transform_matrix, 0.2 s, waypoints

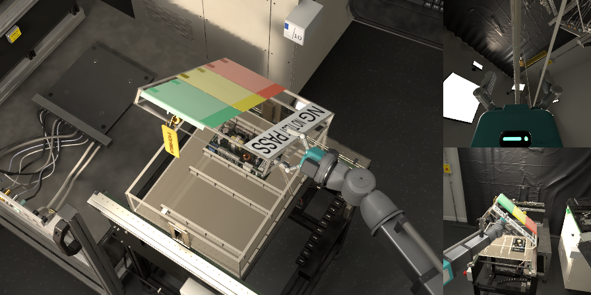R 865 -268 1179, 100 1 0, -1 61 -79, 70. Camera 519 395 2530, 29 -38 -88, -82 -56 -3
matrix: 0.010 -0.008 1.000 0.865 -0.795 0.607 0.013 -0.268 -0.607 -0.795 0.000 1.179; gripper: 0.070

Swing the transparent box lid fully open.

matrix: 0.008 -0.013 1.000 0.866 -0.699 0.714 0.015 -0.325 -0.715 -0.700 -0.003 1.178
